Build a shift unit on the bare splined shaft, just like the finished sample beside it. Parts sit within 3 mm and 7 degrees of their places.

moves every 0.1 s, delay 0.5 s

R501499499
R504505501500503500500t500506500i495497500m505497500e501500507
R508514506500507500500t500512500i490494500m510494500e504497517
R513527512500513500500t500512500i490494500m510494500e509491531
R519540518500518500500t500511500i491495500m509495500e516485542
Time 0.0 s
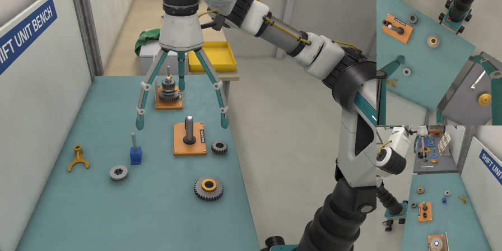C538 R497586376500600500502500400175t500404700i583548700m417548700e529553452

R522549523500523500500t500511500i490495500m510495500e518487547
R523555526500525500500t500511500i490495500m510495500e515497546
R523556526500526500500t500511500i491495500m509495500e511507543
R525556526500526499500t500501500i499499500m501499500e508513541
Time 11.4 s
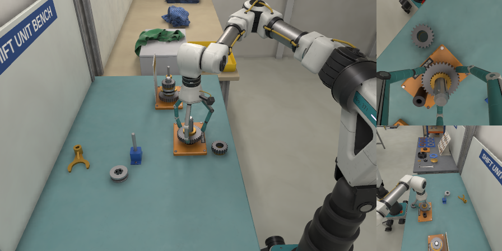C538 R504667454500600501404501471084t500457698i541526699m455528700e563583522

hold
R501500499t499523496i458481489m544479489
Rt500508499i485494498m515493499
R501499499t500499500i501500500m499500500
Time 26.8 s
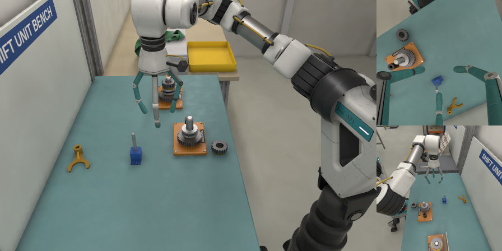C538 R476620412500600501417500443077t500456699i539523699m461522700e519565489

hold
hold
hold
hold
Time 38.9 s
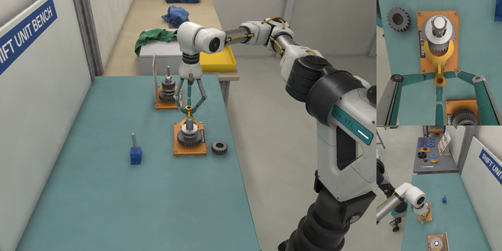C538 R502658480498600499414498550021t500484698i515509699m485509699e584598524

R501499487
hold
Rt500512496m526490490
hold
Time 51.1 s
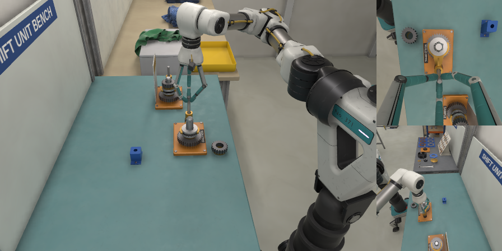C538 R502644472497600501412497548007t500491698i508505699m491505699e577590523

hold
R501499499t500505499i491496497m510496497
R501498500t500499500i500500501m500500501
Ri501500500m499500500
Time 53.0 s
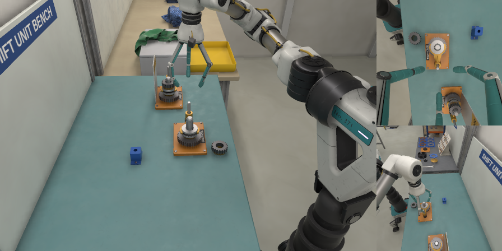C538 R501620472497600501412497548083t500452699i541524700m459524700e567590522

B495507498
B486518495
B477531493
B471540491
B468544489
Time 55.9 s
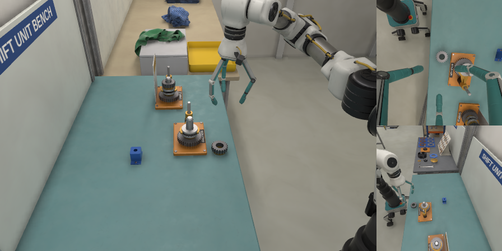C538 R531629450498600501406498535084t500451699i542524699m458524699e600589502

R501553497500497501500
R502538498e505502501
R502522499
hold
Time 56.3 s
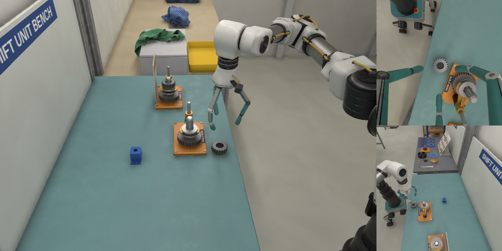C538 R529653445500600501401500517084t500451699i542524699m458524699e600589502

hold
hold
hold
hold
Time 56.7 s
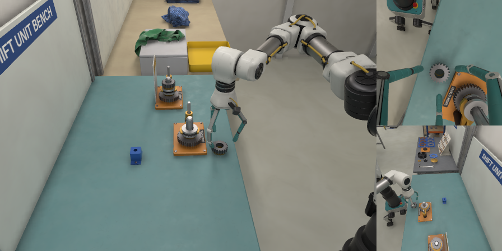C538 R529665445500600501401500515084t500451699i542524699m458524699e600590502

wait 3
R500498498
hold
hold
R501499499
hold
hold
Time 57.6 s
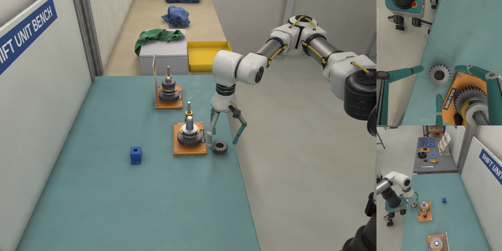C538 R529666444499600501401499515084t500451699i542524699m458524699e601590502

R502508500
R502516500
R503520500
R502519499
R502512499
hold
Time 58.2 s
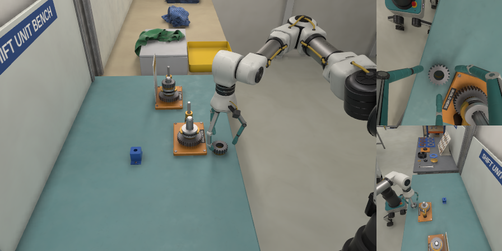C538 R529666444499600501401499515084t500451699i542524699m458524699e600590502

hold
hold
hold
Rt500505500i496497500m504498500
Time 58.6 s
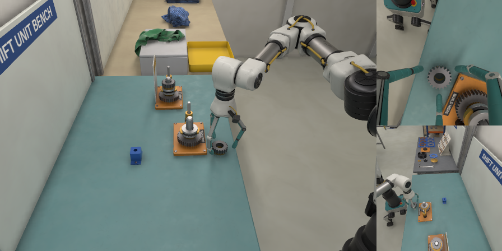C538 R529672444500600501401499515084t500451699i542524699m458524699e600590502

hold
Rt500505500i496497500m504498500
Rt500505500i496498500m504498500
Rt500505500i496498500m504497500
Rt500505500i495498500m504497500
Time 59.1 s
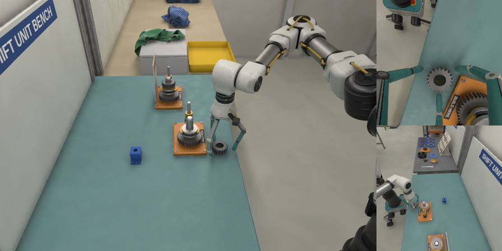C538 R529673444499600501401499515084t500451699i542524699m458524699e600590502

Rt500505500i496498500m504497500
Rt500505500i496497500m505498500
Rt500504500i496497500m505498500
Rt500504500i496497500m505498500
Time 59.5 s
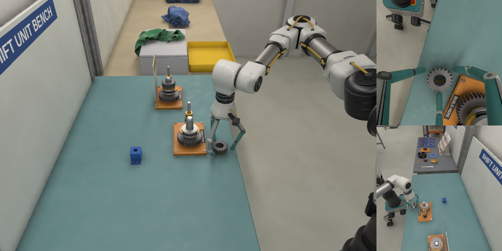C538 R529673444499600501401499515069t500460699i536520700m464521700e600590502

Rt500504500i495498500m504497500
Rt500500501i499500500m500499500
Rt500514497i481490495m518489495
Rt500529491i463479486m537479486
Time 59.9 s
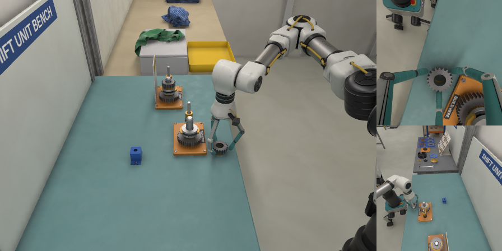C538 R529673444499600501401499515058t500466699i531518700m469518700e600590502

Rt500540484i450471476m550471476
Rt500538486
hold
Ri451470476m550471476
hold
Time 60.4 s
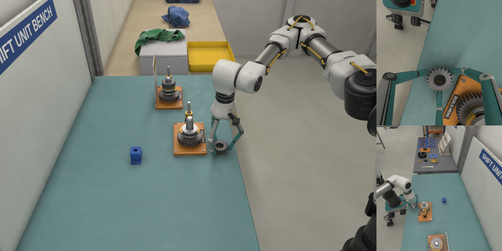C538 R529673444499600501401499515053t500468699i529517700m471517699e600590502

R501494499
R501486500
R501479500
R502476500
R502479499
hold
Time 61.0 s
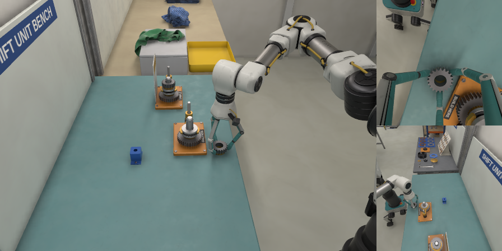C538 R529673444499600501401499515051t500471698i528517699m472517699e600590502

R501492499
hold
hold
hold
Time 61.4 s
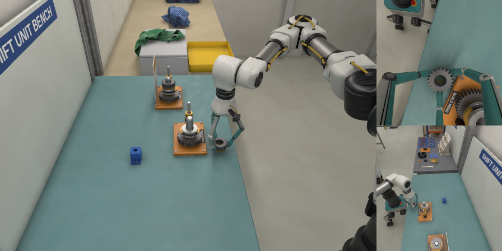C538 R529668445499600501401499515051t500471698i528517699m472517699e601589502

R501487499
R501475499
R498458500500499500500
R495446501500497500500
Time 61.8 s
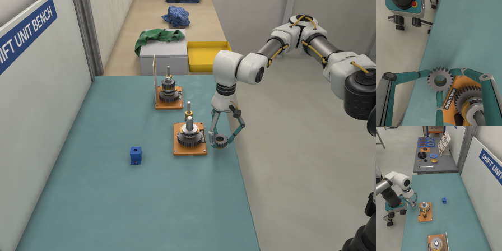C538 R529666445499600501401499515051t500471698i528517699m472517699e601589502

R486439505500493500500t500535488i451469476m550472476
R476440509500489500500
R464448514500484500500
R455459517500480499500
R452469517500478500500
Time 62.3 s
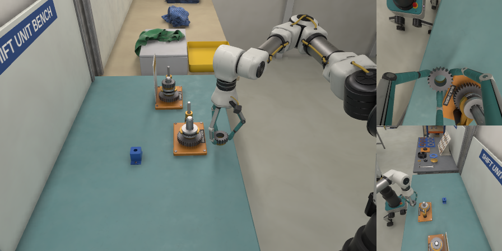C538 R529658445499600501401499515051t500471698i528517699m472517699e600589502

R454478516501479500500
R463491513501483500500
R473503509501487500500
R484512505
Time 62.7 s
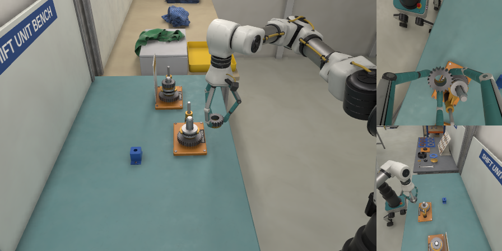C538 R519639449499600500400499499051t500471698i529517699m472518699e591591500

R493515502501496501500
R498511500i450471476
hold
hold
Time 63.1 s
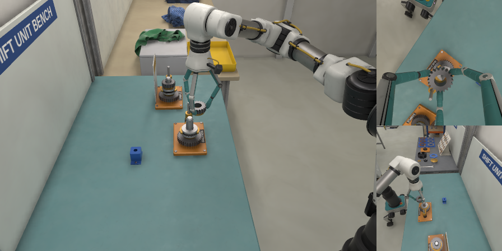C538 R505636454500600500402500479051t500471698i529517699m472518699e581594496

hold
hold
R500500497
R499502496
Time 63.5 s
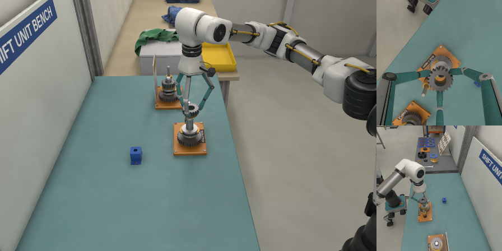C538 R503640455500600501403500476051t500471698i529517699m472518699e580594496

R499507496
R501510498
R501513498
R501512499
R501509499
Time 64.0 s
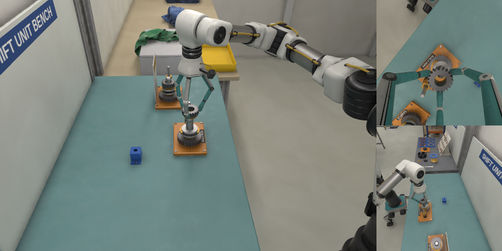C538 R503641454499600501403500476051t500471698i528517699m472518699e580595496

hold
hold
hold
hold
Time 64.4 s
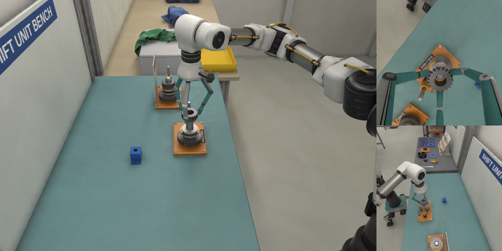C538 R503645454500600501403500476051t500471698i528517699m472518699e581595496

R501504498
R501510498
R500515498
R500515498
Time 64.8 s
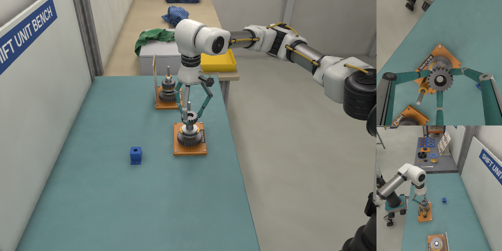C538 R502647454499600501403500476051t500471698i528517699m472518699e581595497

R500513498
R500510498
R500506499i450472476m551473476
hold
hold
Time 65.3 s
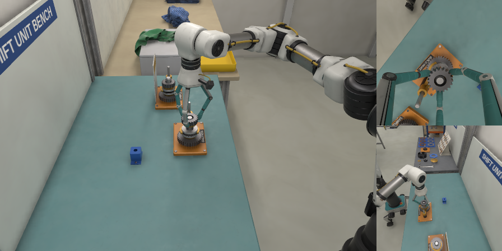C538 R502651454500600501403500476051t500471698i528517699m472517699e582595497

hold
Rt500527492i461478484m539479484
Rt500509498i486492497m514493497
R501499498t500499500i501500500m499500500
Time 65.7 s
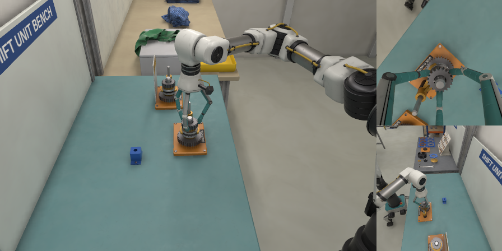C538 R502654454499600501403500476051t500470698i528517699m472517699e582595497

R501497498t500499500i501501500m499501500
R502488497t500499500i501501500m499501500
R501477497t500499500i501501500m499501500
R502461497t500495500i504503500m496503500
R502449498t500487501i509505500m490506500
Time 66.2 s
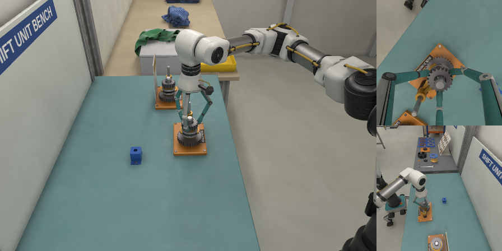C538 R502654454499600501403499476052t500469698i529517699m472517699e582595497

R502443500500500500500t500483501i513507500m487507500e489494497
R502444502
R502454501
R503466500
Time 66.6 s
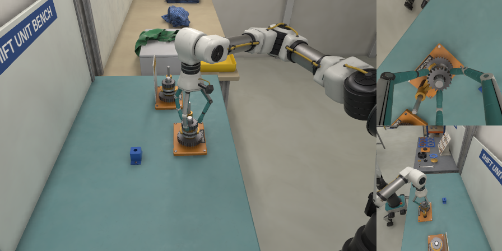C538 R502650453499600501403500476057t500467698i531518699m469519699e581595497

R502479499
hold
R502495499
hold
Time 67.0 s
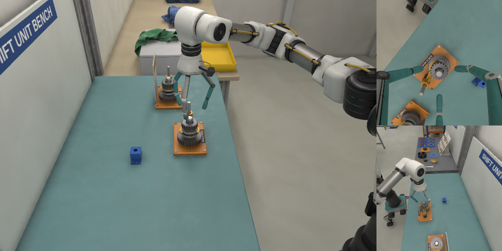C538 R502632454499600501403499476089t500449699i544525699m456526699e577593495

hold
hold
hold
hold
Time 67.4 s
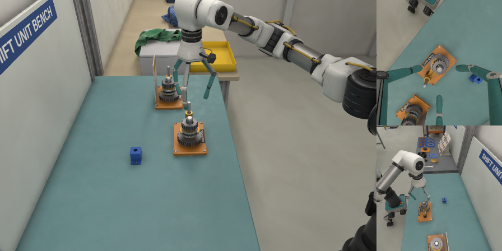C538 R503627454499600501403499476089t500449699i544525699m456526699e576593494

hold
hold
hold
hold
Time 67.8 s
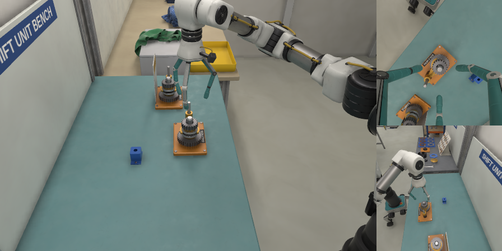C538 R503627454499600501403500476089t500449699i544525699m456526699e576593494

hold
hold
hold
hold
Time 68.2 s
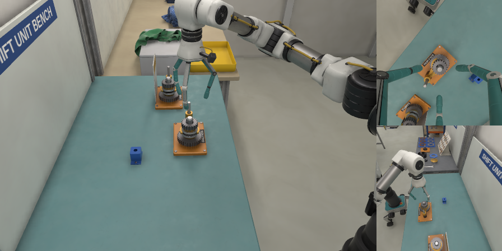C538 R503627454499600501403500476089t500449699i544525699m456526699e576593494

done
